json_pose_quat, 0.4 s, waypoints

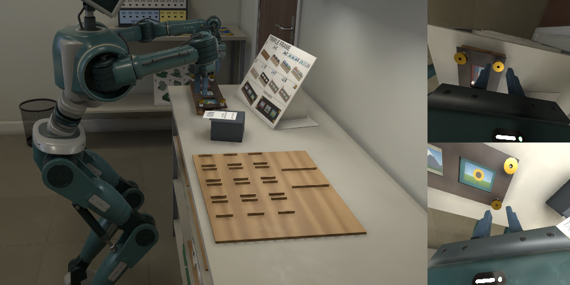R 434 21 899, -1 -1 -100, 35 -94 0, 32. L 592 349 884, 0 0 -100, 98 -21 0, 34. Base. Camera -161 -1840 1513, 31 87 -39, 95 -32 3
{"right": {"position": [0.434, 0.021, 0.899], "rotation": [0.003, 0.984, 0.180, -0.005], "gripper": 0.032}, "left": {"position": [0.592, 0.349, 0.884], "rotation": [0.001, -0.776, -0.630, -0.002], "gripper": 0.034}, "base": [0.000, 0.000, 0.000]}

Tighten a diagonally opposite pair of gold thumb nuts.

{"right": {"position": [0.441, 0.030, 0.885], "rotation": [0.000, 0.981, 0.194, 0.000]}, "left": {"position": [0.591, 0.349, 0.884], "rotation": [-0.001, -0.584, -0.812, -0.002], "gripper": 0.032}}
